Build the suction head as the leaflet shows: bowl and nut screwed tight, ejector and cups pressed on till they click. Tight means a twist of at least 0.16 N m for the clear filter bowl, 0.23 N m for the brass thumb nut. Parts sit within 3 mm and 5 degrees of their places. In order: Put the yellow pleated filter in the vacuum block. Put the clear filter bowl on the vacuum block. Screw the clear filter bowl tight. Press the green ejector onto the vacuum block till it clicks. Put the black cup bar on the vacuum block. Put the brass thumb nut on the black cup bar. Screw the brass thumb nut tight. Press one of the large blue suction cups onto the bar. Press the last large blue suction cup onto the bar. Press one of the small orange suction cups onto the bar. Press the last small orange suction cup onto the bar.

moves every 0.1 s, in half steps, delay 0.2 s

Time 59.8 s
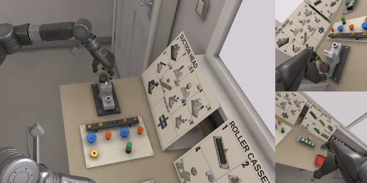C548 R485665308500600499600500507096t515488623i521606624m504606625r487607622l472604602e442669249 L487716463499600501401499510029t516483624i515423625m506456566r490459558l478460552e389683471

L498496499498406499500m500500506l501501506
L498496499500400500500r500500502l501501504e532472484
L501496498502392501500l500500503
L501496498502388501500m500500501r500500502e570458462
L499496497500388500500r500500502
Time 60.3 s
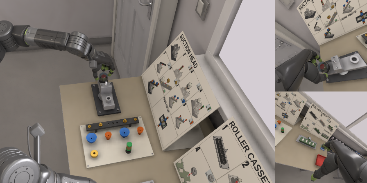C548 R485665308500600499600500507096t515488623i521606624m504606625r487607622l472604602e443669249 L487716463500600500425500433029t515484624i515423625m506456573r490459562l478461558e393678469

L499496497500388500500r500500502l501500501
L498498499501386503500r500500502e593476434
L497498498501386503500r500500502
L496498495499390502500e586488422
L496500495498400503500e579490419
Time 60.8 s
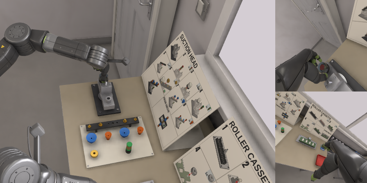C548 R485665308500600499600500507096t515488623i521606624m504606625r487607622l472604602e442668249 L488716463501600500520500402029t515483624i515423625m506457574r490459565l479461560e415671454

Re501500498 L498496496501416503500e567484416
L498494496500450500500
L497494498501482498500
L496498500
hold
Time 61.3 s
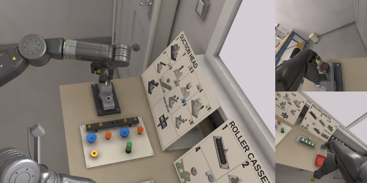C548 R485665308500600499600500507096t515488623i521606624m504606625r487607622l472604602e442668249 L488716462500600500573500431029t515483624i515423625m506457574r490459566l479461560e428668439

L499498497500502500500t500497500i500503500
L499498497500504500500t500495500i500505500
L497498498500506500500t500495500i500505500
L497498498500506500500t500495500i501500500
L498496499500510500500t500496500i500499500e494492499
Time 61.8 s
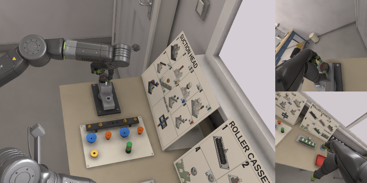C548 R485665308500600499600500507096t515488623i521606624m504606625r487607622l472604602e442668249 L488716462500600500571500430023t515480624i515426625m506457574r490459566l479461560e427668440

L498496499500530500500t500498500i500503500e481482512
L497498498500556500500t500494499i500509499m500500499r500500499l500500499
L496496500500582500500t500491498i501513498m500500497r500500497l500500497
L496498500500602500500t500490498l501500497
L497498498498610499500t500488497i502512497m500500497r500500497
